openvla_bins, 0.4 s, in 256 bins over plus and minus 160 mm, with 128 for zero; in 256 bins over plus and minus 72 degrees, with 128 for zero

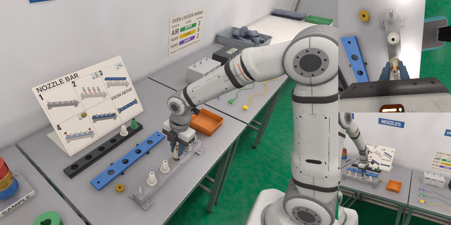R 29 144 840, -4 79 61, 78 41 -48, 22. Base. Camera 716, 4 -79 -61

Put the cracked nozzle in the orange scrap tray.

140 91 121 128 128 128 31 128 128 128
